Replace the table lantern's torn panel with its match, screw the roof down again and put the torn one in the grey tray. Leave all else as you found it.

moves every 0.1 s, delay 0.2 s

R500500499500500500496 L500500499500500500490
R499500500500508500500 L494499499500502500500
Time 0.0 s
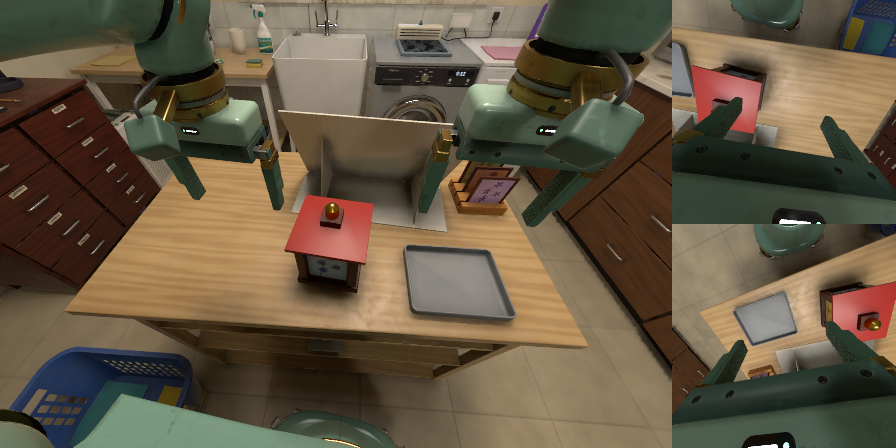C550 R541554298500600500401500517110e606502267 L464561310500600499401500517110e394515297 E510550

R497501502500520500493 L485498500500506500465
R495501504500533500500 L473496500500514500500
R494502504500544500493 L462495500500523500460
R495502504500550500500 L455495500500530500460
R496502504500552500493 L451495501501534500487
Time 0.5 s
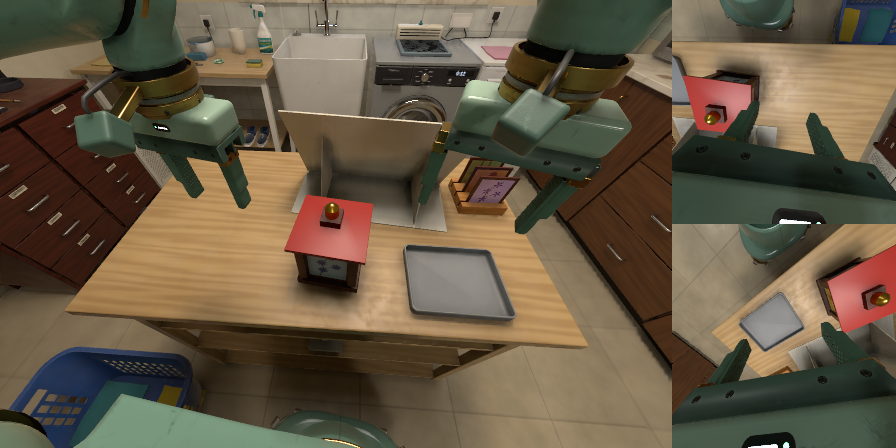C550 R539554300500600500413500550092e605503269 L456560310500600499405500531052e389517294 E510550

R496502503500552500500 L454495501501532501500
R496502503500552500493 L460495500500526501500
R496501503501552499500 L470496500500518501500
R496501503500552500493 L479497500500510500500e491500483
R497501503500552500500 L488499500500505500500e494498489
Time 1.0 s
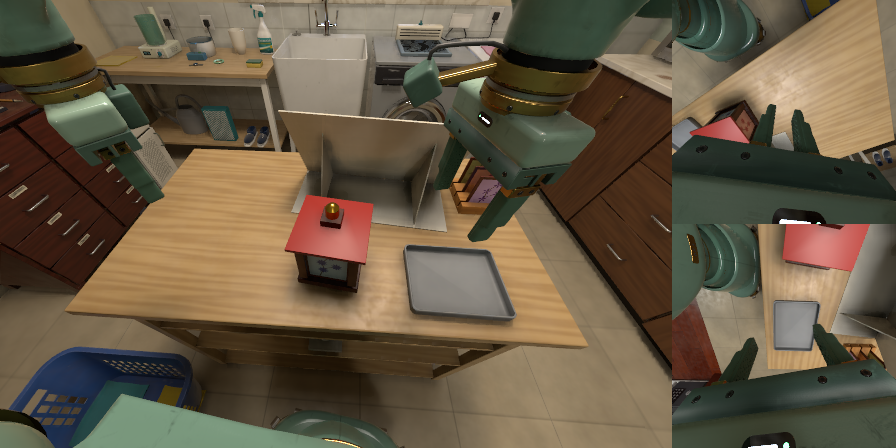C550 R537556302500600500491500600078e603505272 L434557310501600500434501575024e374526279 E510550

R497502503500552500493 Le498499496
R497502503500552500500
R496502503500552500493
R496501503501552500500 L500499499
R497501502500552499493
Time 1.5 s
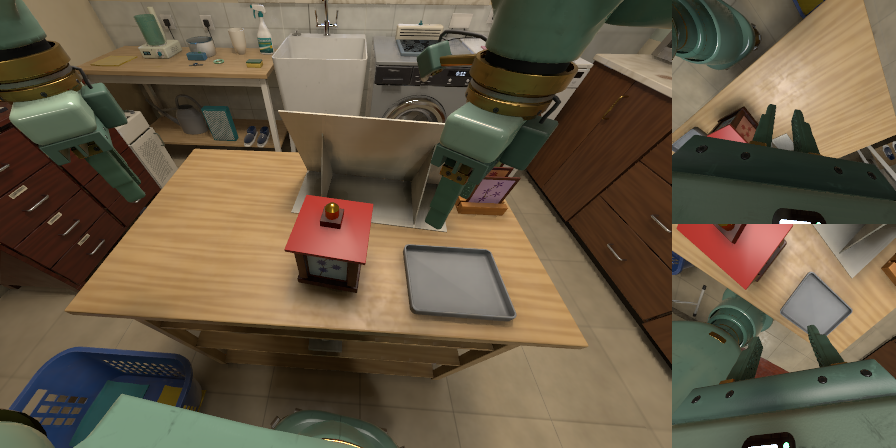C550 R535557304500600499576500565057e601508275 L429557311501600500439501579024e371526274 E510550

R497501502500552500500
R496501503500552500494
R496502503500553500500
R496502503500552500500
R496501503500552500500
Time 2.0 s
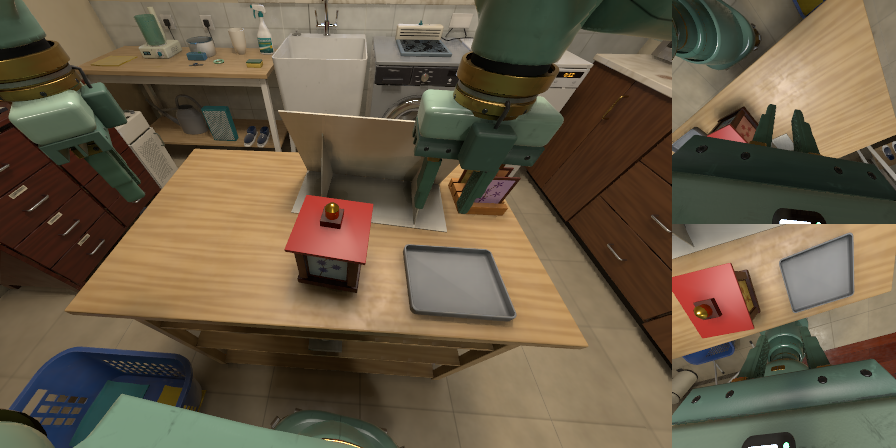C550 R533557305500600500597500475044e600511277 L429557310501600500439500579024e371526274 E510550

R496502503500552500500
R496502503500551500500
R496502504500548500500
R496501504500542499500
R496501503500535500500
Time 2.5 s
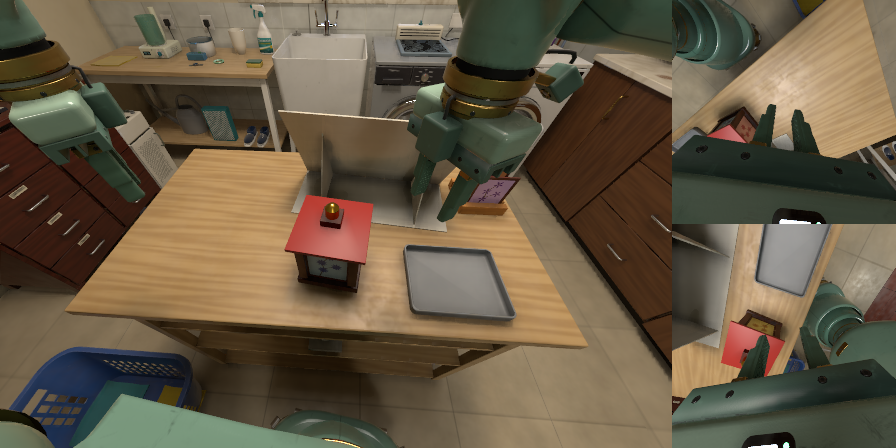C550 R531559307500600500536500407044e598515280 L429557310501600500439501579024e371526274 E510550

R497501502500527500500
R498501501500518500500
R498501501500510500500
R499500500
hold
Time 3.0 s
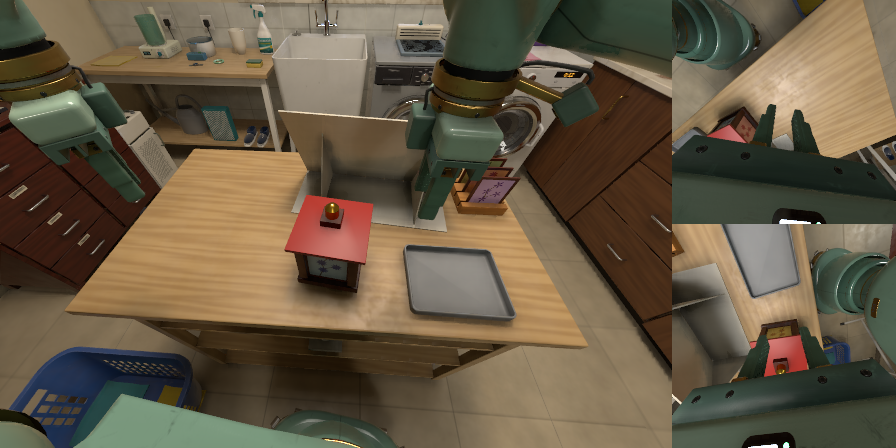C550 R529559309500600500486500401044e596517283 L429557310501600500439501579024e371526274 E510550

hold
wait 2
B500500501
B501497509
B502493522
B503489537
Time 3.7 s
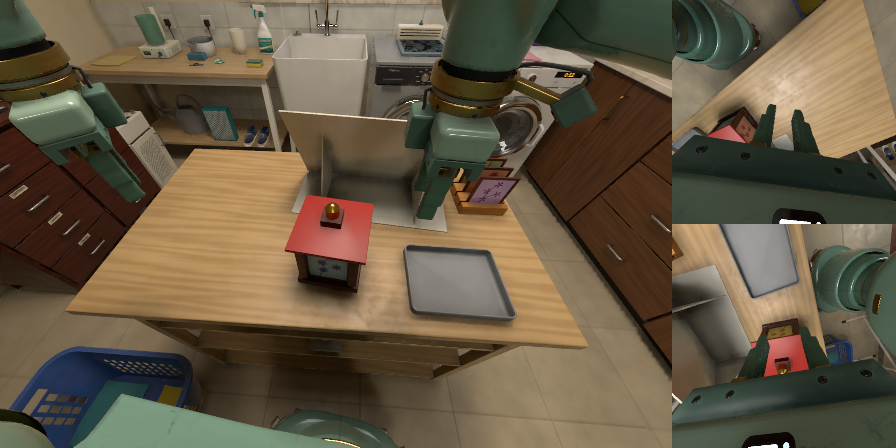C550 R529559309500600500484500401044e596518282 L429557310501600500439501579024e371526274 E510550

B504486550
B505483561
B505480569
B506479573
B506479574
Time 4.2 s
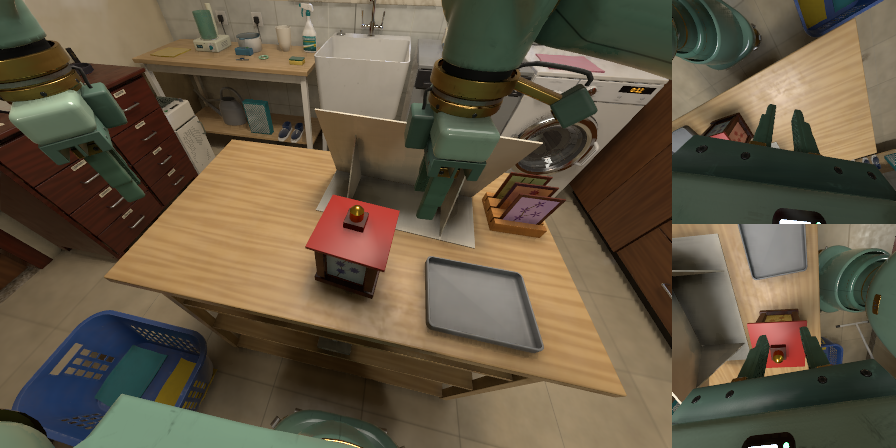C550 R529559309500600500484500401044e596518283 L429557310501600500439501579024e371526274 E510550

B506479571
B506481564
B505484554
B503488542
B502492529
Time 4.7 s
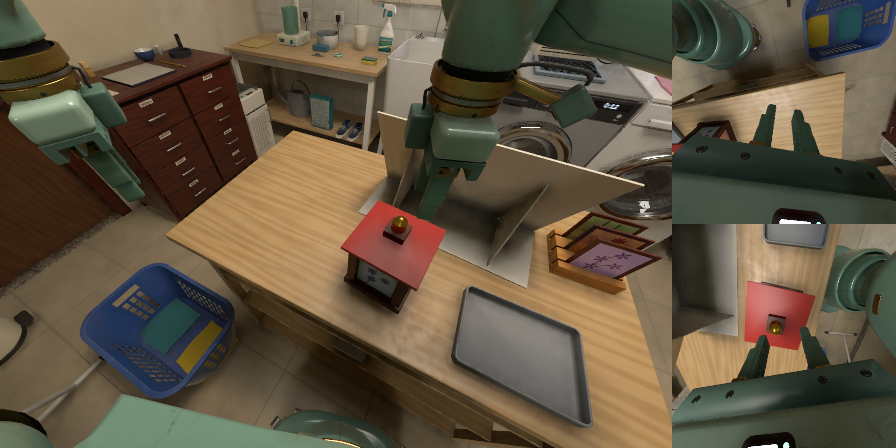C550 R529559309500600500484500401044e596518281 L429557310501600500439500579024e371526276 E510550

B501496514
hold
hold
hold
hold
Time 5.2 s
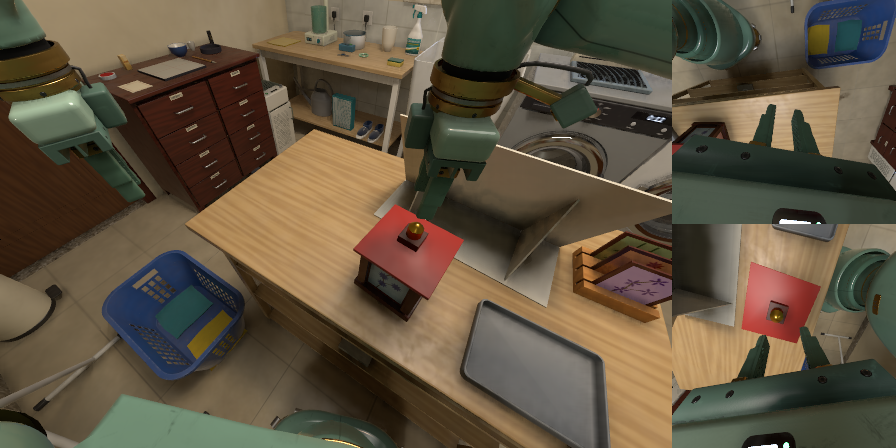C550 R529559309500600500484500401044e595518283 L429557310501600500439501579024e371526274 E510550

E493498
E472492
E439482
E407473
E385467
E381466
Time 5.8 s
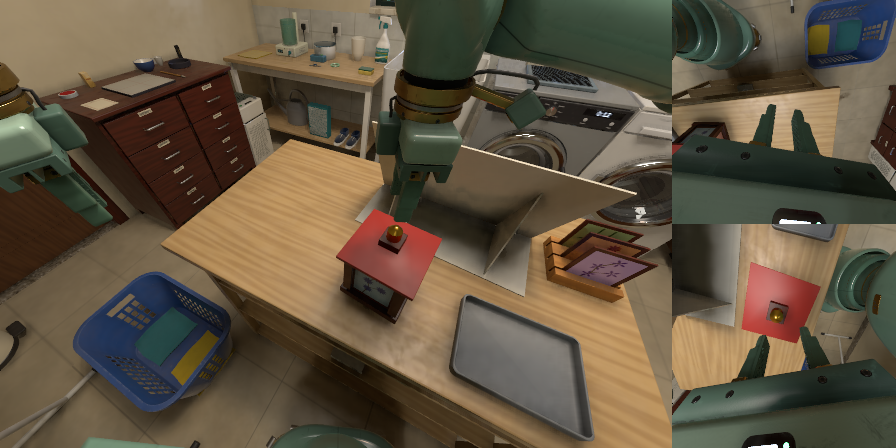C547 R513561313500600500504500400044e583519300 L415558294501600500424501565024e365527247 E499547

E396470
E427479
hold
hold
hold
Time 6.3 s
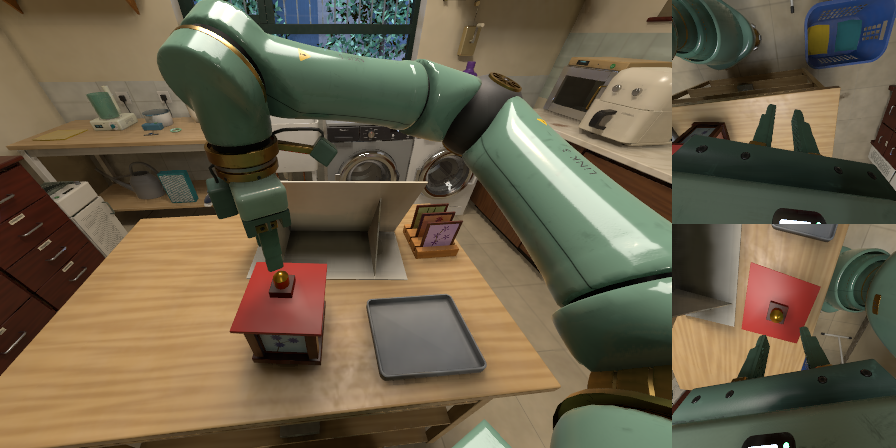C539 R473564308500600500550500413044e541522329 L394561247501600500403501523024e372530182 E471539

hold
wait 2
R501501501
R501506505
R502512510
R501518510
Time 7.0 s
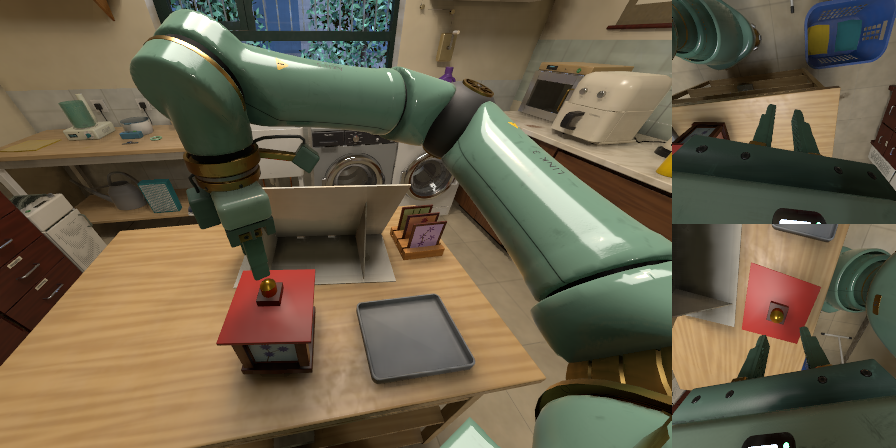C538 R471565308500600500553500415044e538523331 L394561243501600500402501520024e374531177 E469538

R501522506
R501525503
R501525501
R500523500
R500520499
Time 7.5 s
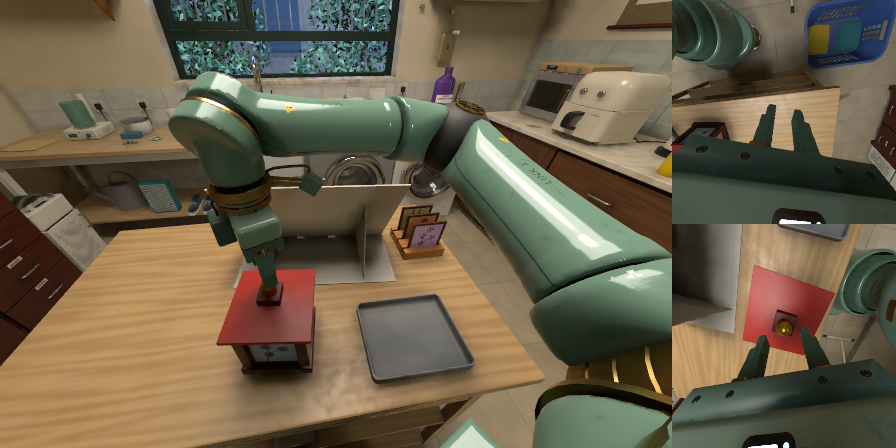C538 R471575311500600500553500415044e540528333 L394561243501600500402501520024e374531177 E469538

R500514499
R500509500
hold
hold
hold
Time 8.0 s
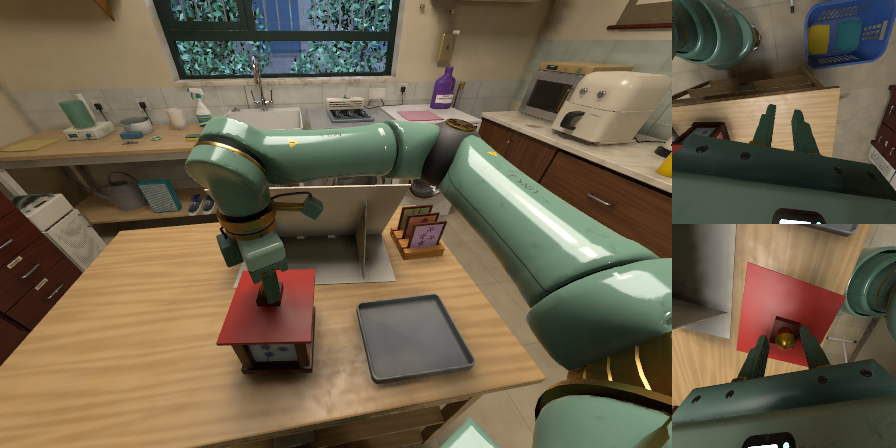C538 R471584311500600500553500415044e540534334 L394561243501600500402501520024e374531177 E469538

R501500500500500500460
R501500500500500500460
R500500499500500500461
hold
hold
hold
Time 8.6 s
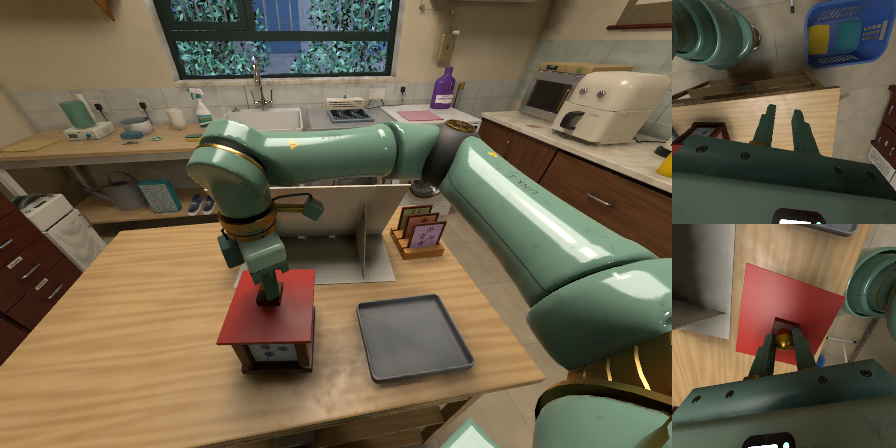C538 R471584311500600500553500415025e540534334 L394561243501600500402500520024e373531177 E469538

R500499500500478500500
R500499500500456500500
R500499500500446500500
R500499500500445500500
R500499500500446501500
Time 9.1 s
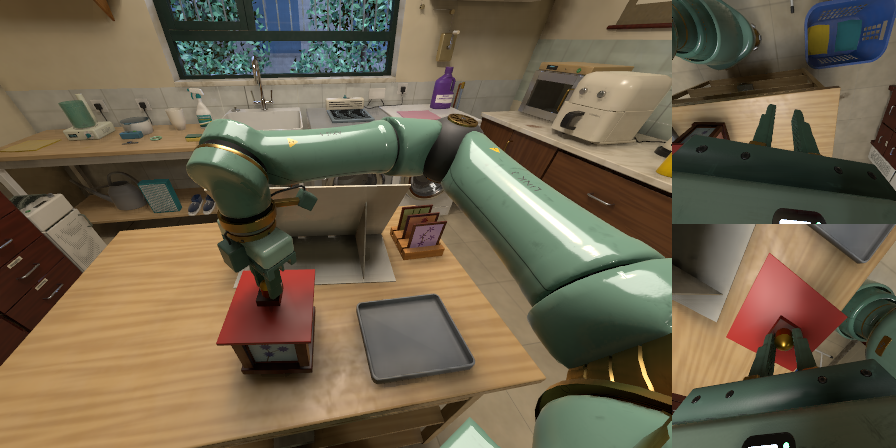C538 R471584311500600500588500452025e540531333 L394561243501600500402501520024e374531177 E469538

R500499500500446501500
R500499500500446501500
R501499500500445501500
R501499500500445501500
R501499500500445501500
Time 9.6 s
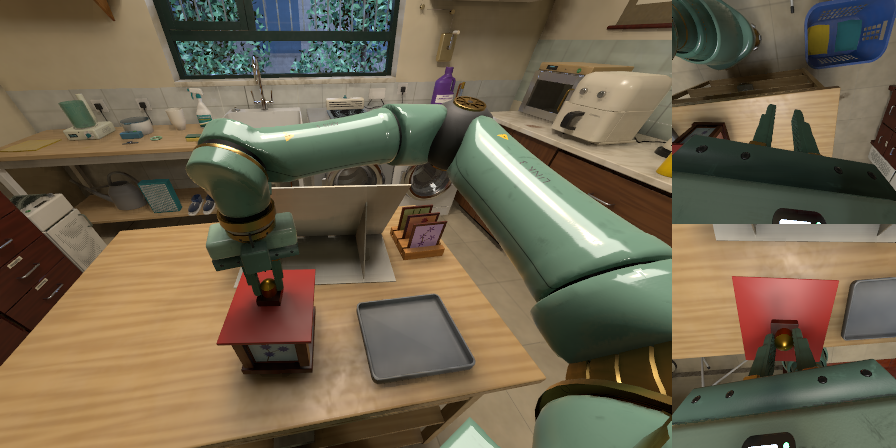C538 R471584311500600500592500538025e540527333 L394561243501600500402501520024e374531177 E469538

R501499500500446501500
R501499500500446500500
R501499500500446500500
R502499500500446500500
R502499501500446500500
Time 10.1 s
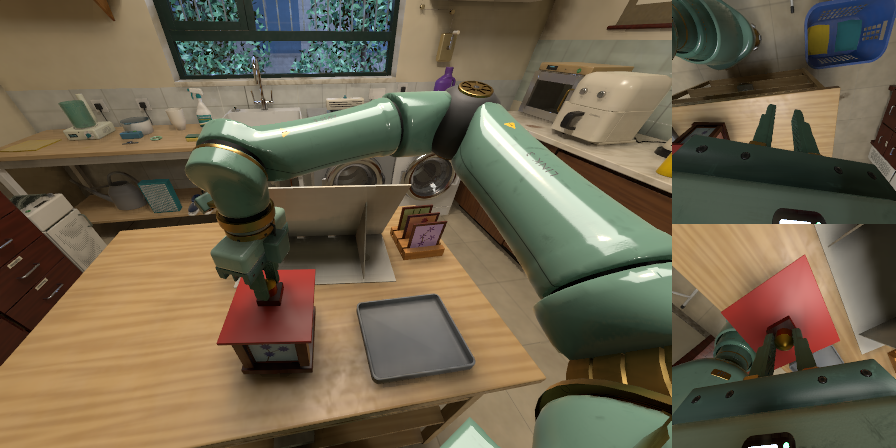C538 R471584311500600500517500598025e540523331 L394561243501600500402501520024e374531177 E469538

R502499501500446500500
R501500501500445500500
R501500501500445500500
R501500501500445500500
R501500501500446500500
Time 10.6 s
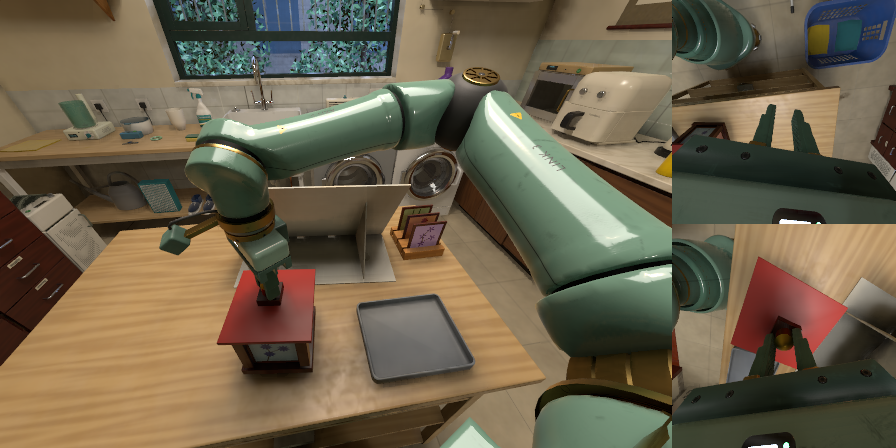C538 R471584311500600500427500568025e540519331 L394561243501600500402501520024e374531177 E469538

R501500501500446501500
R501500501500446501500
R501500502500445500500
R500500502500445500500
R500500502500446501500
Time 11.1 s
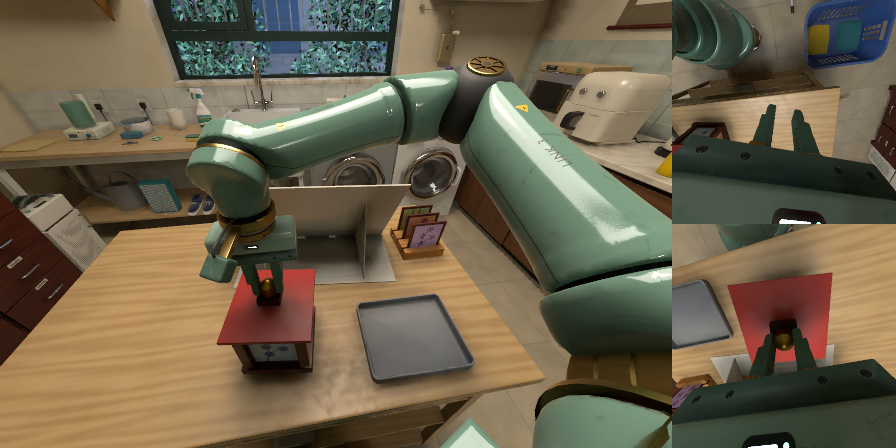C538 R471584311500600499403500475025e540517330 L394561243501600500402501520024e374531177 E469538

R500500501501450501515
R500500501501468501509
R500500501500488500500
R500499500500498500500
hold
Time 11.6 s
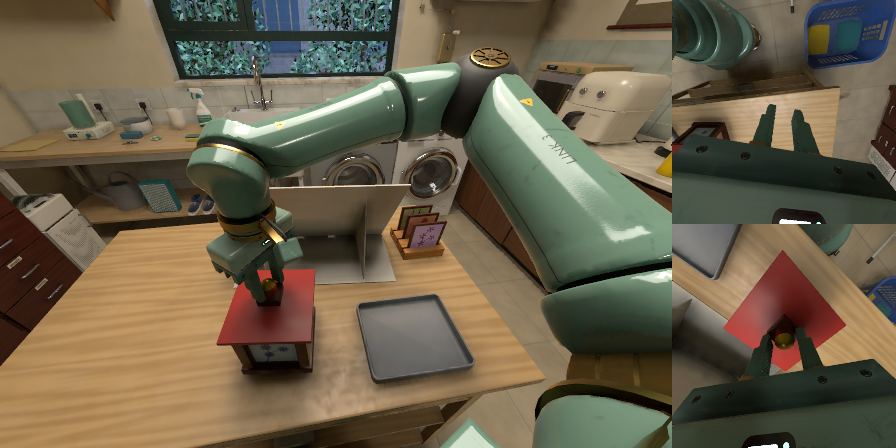C538 R471584311500600500449500414034e540515329 L394561243501600500402501520024e374531177 E469538

hold
hold
R501500500500523500500
R501500500500546500500
R500500499500555500500
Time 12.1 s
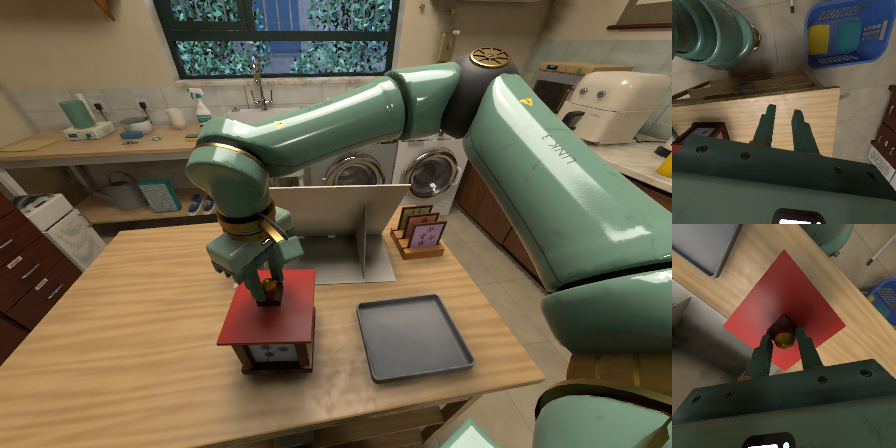C538 R471583311500600500447500415034e540514329 L394561243501600500402501520024e374531177 E469538

R500499499500556500500
R500499500500556500500
R501500500500556500500
R501500500500556500500
R500499499500556500500
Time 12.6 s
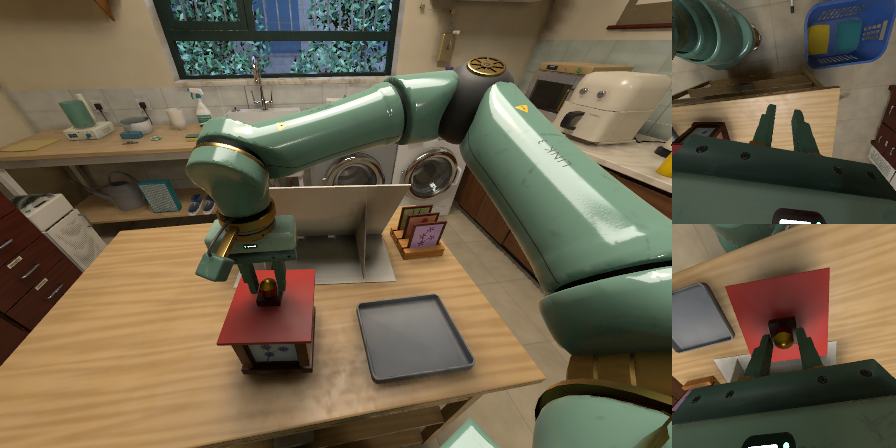C538 R471584311500600500400500500034e540517330 L394561243501600500402501520024e374531177 E469538

R500500499500556500500
R500500500500556500500
R500499500500556500500
R501499500500556500500
R501500500500556500500
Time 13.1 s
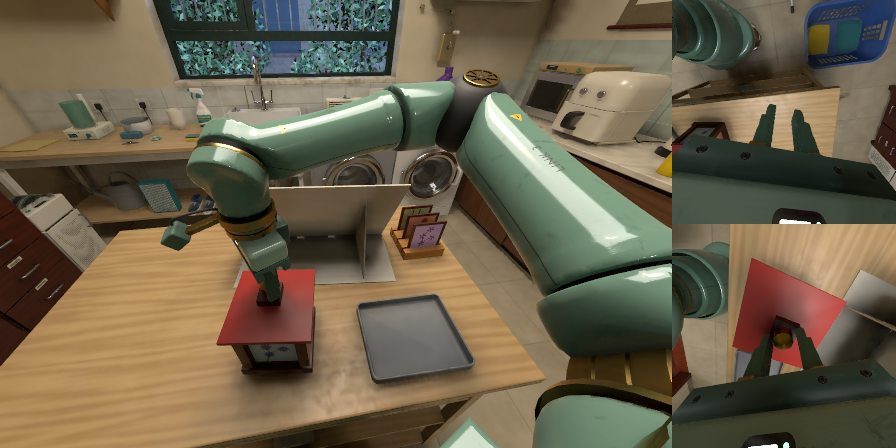C538 R471584311500600500449500586034e540520331 L394561243501600500402501520024e374531177 E469538

R500500500500556500500
R500500499500556499500
R500499499501556500500
R501500499501556500500
R501500500500556500500
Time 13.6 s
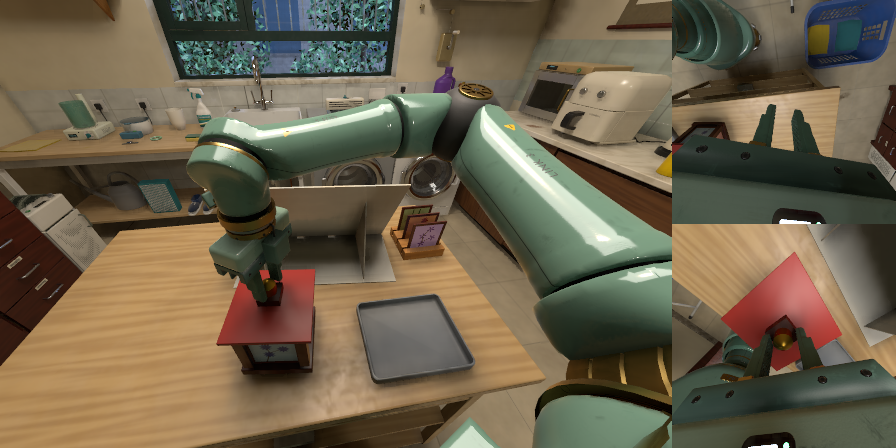C538 R471584311500600500547500588034e540523332 L394561243501600500402501520024e374531177 E469538

R500500500500556500500
R500499500500556500500
R500499499500556500500
R501500499500556500500
R500500500500556500500
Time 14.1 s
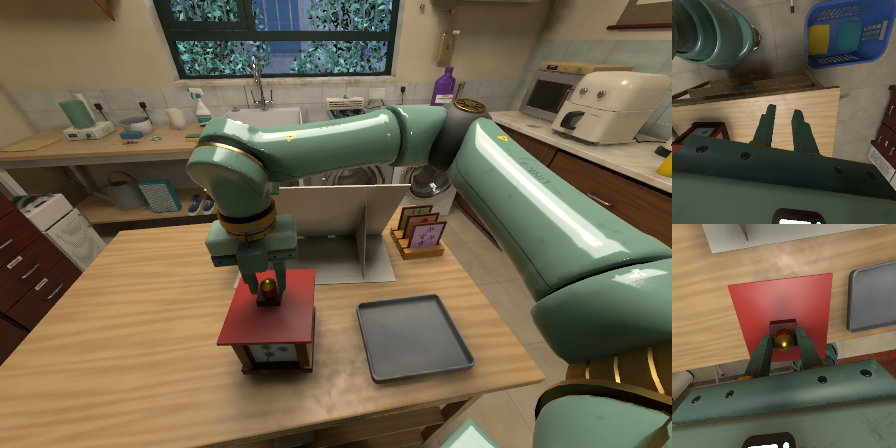C538 R471583311500600500600500505034e540528333 L394561243501600500402501520024e374531177 E469538

R500500500500556500500
R500499500500556500500
R501500499499552499500
R501500499499533500500
R500500500500512500500
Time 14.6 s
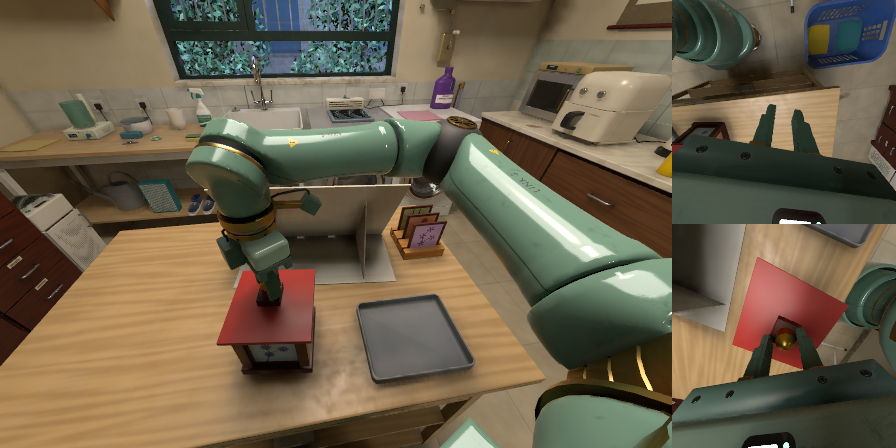C538 R471583311500600501556501417034e540533333 L394561243501600500402501520024e374531177 E469538

hold
R500499499500500500466
R501499499500500500500
hold
hold
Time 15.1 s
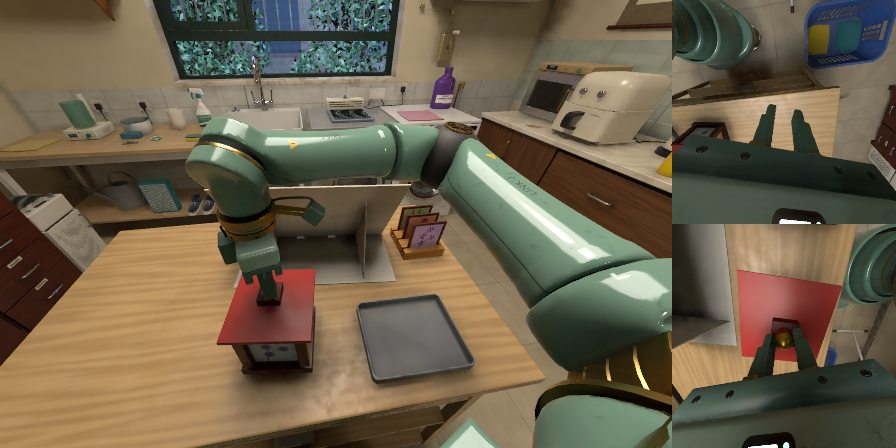C538 R471584311500600500539500408025e539535334 L394561243501600500402501520024e374531177 E469538

hold
hold
R500500501500477500500
R500500501500454500500
R500499501500444500500
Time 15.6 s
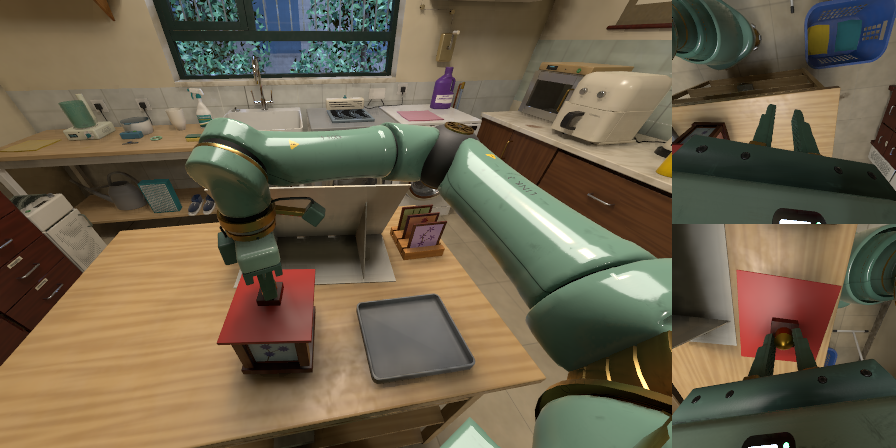C538 R471584311500600500541500409025e539535334 L394561243501600500402501520024e374531177 E469538

R500499501500443500500
R500500501500443500500
R500500501501443501500
R500500501501443501500
R501500501500443501500
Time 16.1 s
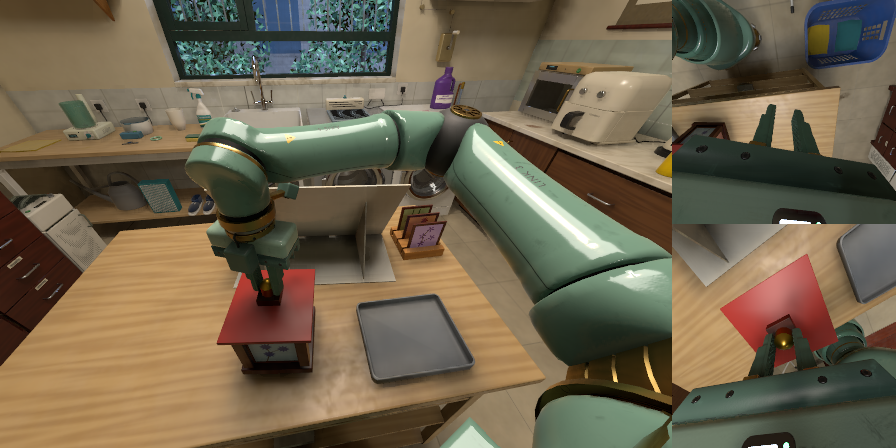C538 R471584311500600500599500486025e540530333 L394561243501600500402501520024e374531177 E469538

R500500501500444500500
R500500501500444501500
R500500501500443501500
R501500501500443501500
R501500501500443501500
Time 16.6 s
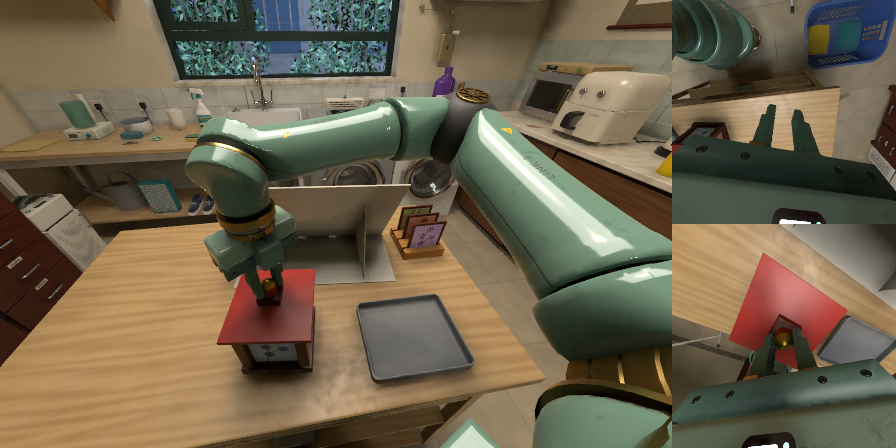C538 R471583311500600500563500578025e540525332 L394561243501600500402501520024e374531177 E469538

R501500501500443500500
R501500501500443500500
R501500501500443500500
R501500501500443500500
R501500501500443500500
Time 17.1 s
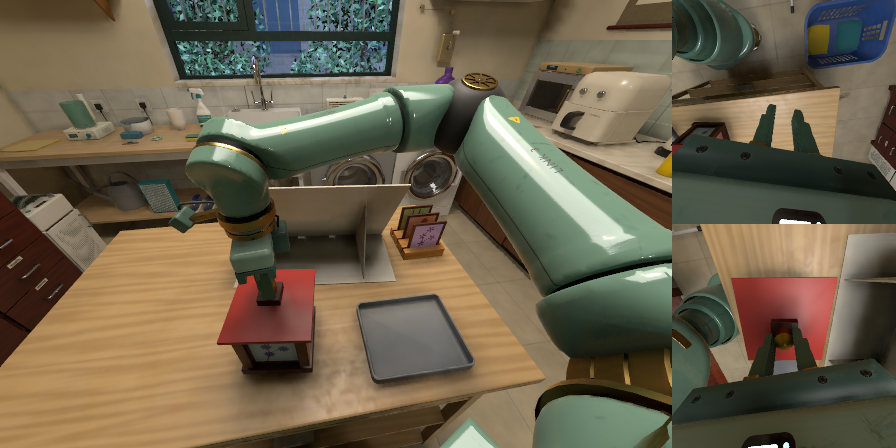C538 R471583311500600500465500594025e540521331 L394561243501600500402501520024e374531177 E469538

R501500501500444500500
R501500501500443500500
R501500501500443500500
R500500501500443500500
R500500501500444501500
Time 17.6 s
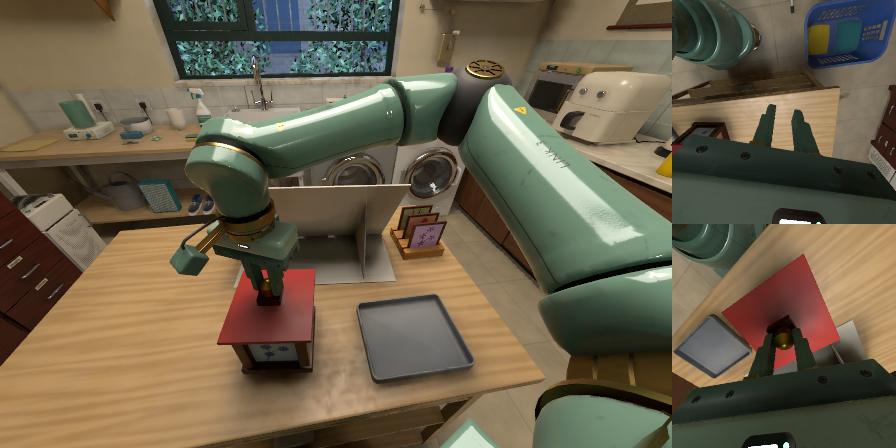C538 R471583311500600500402500518025e540517330 L394561243501600500402501520024e374531177 E469538

R500500501500444501500
R500500501500443500500
R500500501500447500514
R500500501500466500509
hold
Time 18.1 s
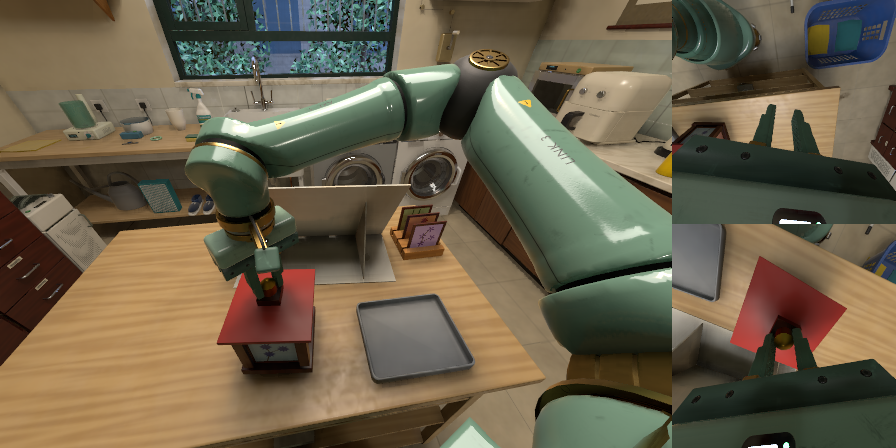C538 R471583311500600500433500426025e540515329 L394561243501600500402501520024e374531177 E469538

hold
hold
hold
R501499500500523500500
R501499499500545500500
R501500499500555500500
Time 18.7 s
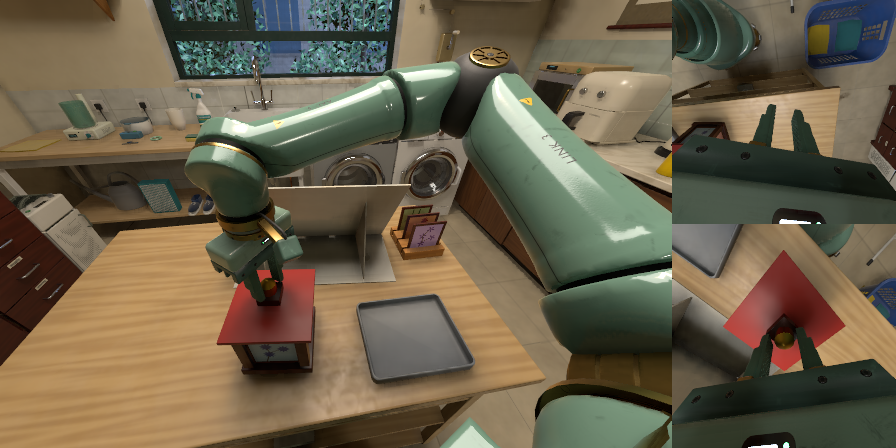C538 R471583311500600500449500414034e540514329 L394561243501600500402501520024e374531177 E469538

R500500500500556500500
R500500500500556500500
R500500500500556500500
R500499499500556500500
R500499499500556500500
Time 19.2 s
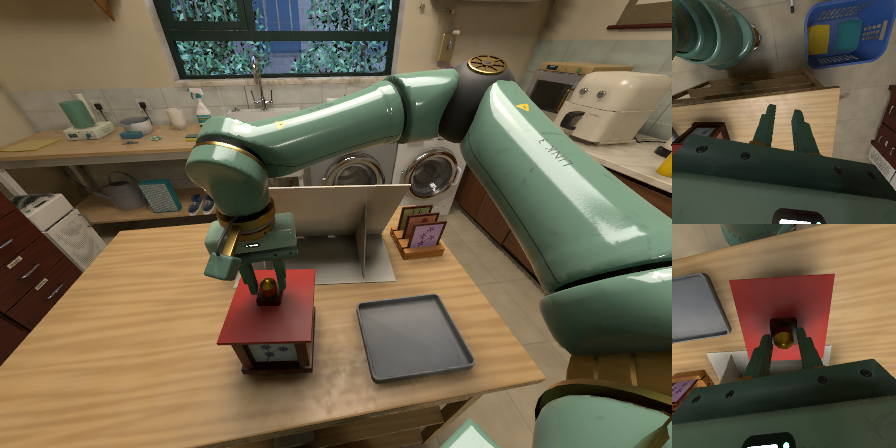C538 R471583311500600500401500490034e540516329 L394561243501600500402501520024e374531177 E469538

R501500500501556500500
R501500500501556500500
R500499499500556500500
R500499499500557500500
R500500500500556500500
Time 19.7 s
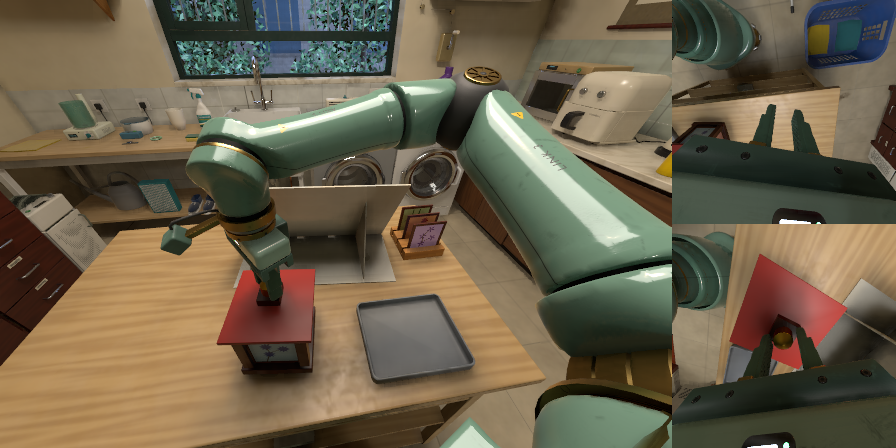C538 R471583311500600500440500580034e540519330 L394561243501600500402501520024e374531177 E469538

R501500500500556500500
R501500500500556500500
R500499500500556500500
R500499500500556500500
R500500499500556500500
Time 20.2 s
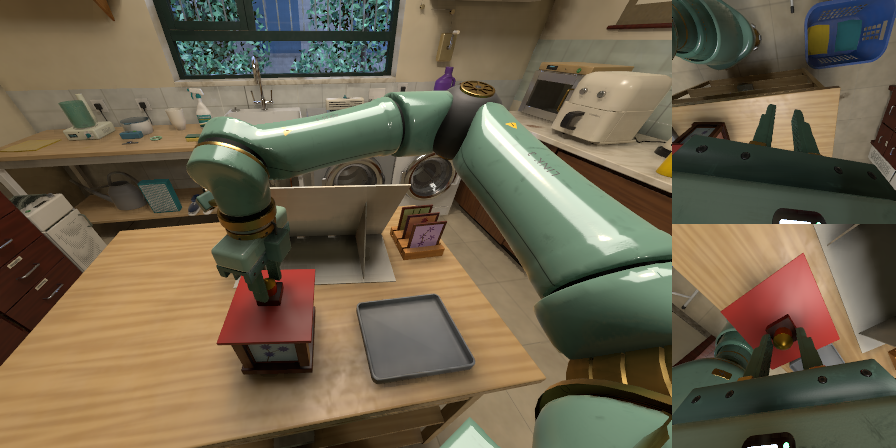C538 R471583311500600500538500593034e541523332 L394561243501600500402501520024e374531177 E469538

R501500499500556499500
R500500500500556499500
R500500500500556500500
R500499500501556500500
R501499499500556500500
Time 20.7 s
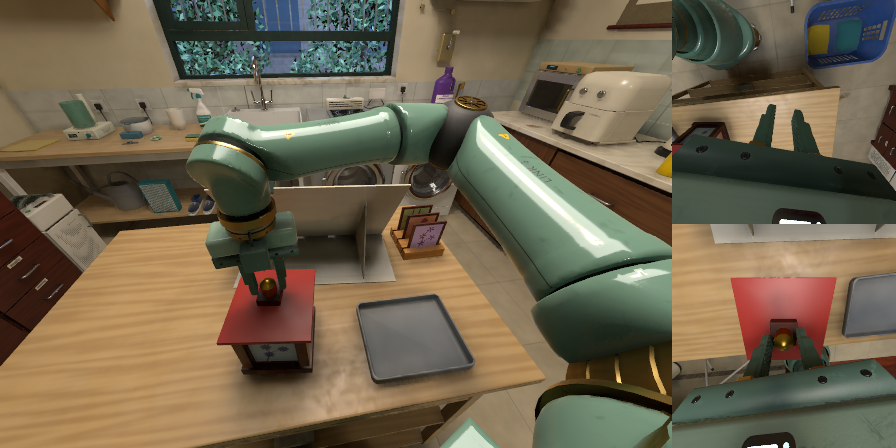C538 R471583311500600500599500515034e540527333 L394561243501600500402501520024e374531177 E469538

R501500499500556500500
R501500500500556499500
R500500500500552499500
R500500499500533500500
R500500499
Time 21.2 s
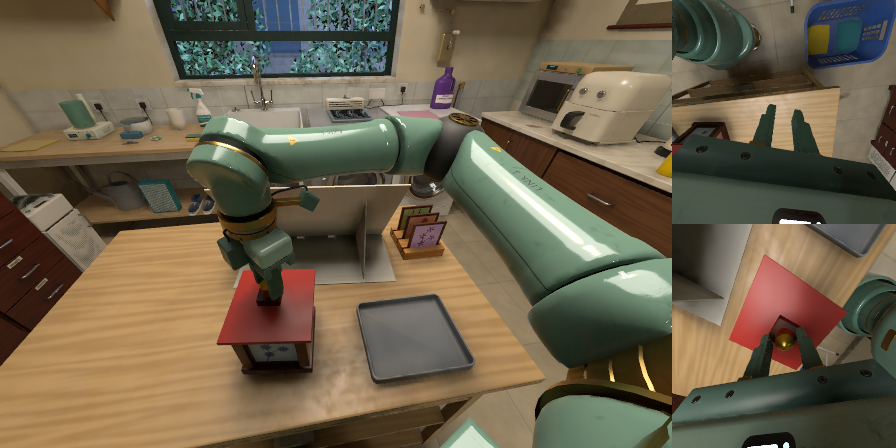C538 R471583311500600500556500417034e539534333 L394561243501600500402501520024e374531177 E469538

R501499500500502500500
R500499500500500500466
hold
hold
hold
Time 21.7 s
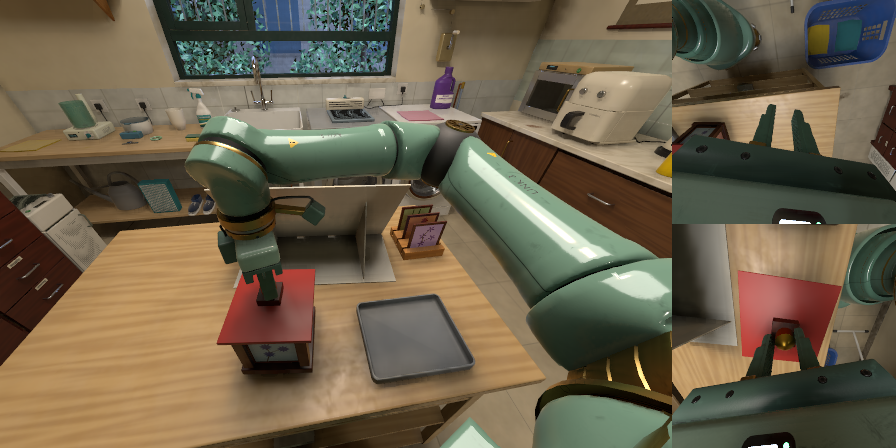C538 R471583311500600500538500408025e539534334 L394561243501600500402501520024e374531177 E469538

hold
hold
R500499501500477500500
R500499501500454500500
R500499500500444500500
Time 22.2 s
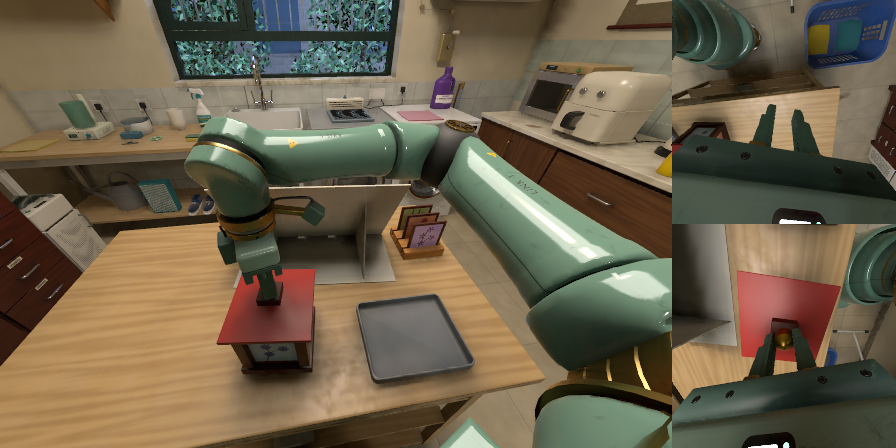C538 R471583311500600500541500409024e539534334 L394561243501600500402501520024e373531177 E469538

R500499500500443500500
R500500500500443500500
R500500500500444500500
R500500500500444501500
R500500500500444501500
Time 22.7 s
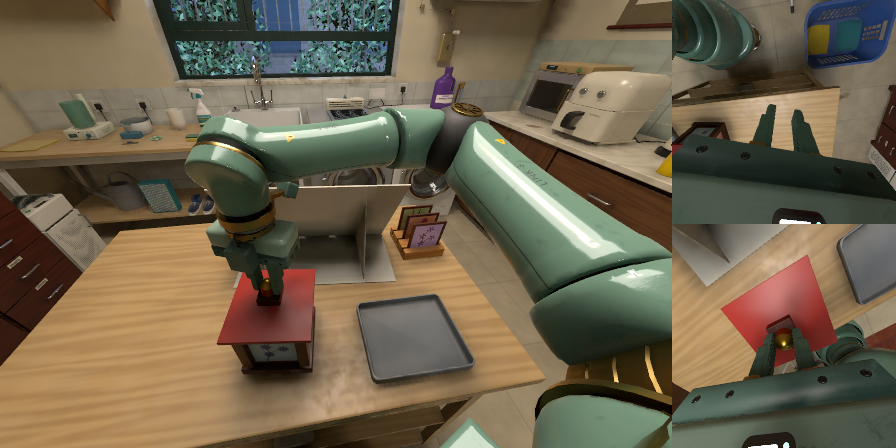C538 R471583311500600500600500497024e540528333 L394561243501600500402501520024e374531177 E469538

R501500500500444500500
R501500500500444500500
R501500500500444500500
R501500500500444500500
R501500500500444500500
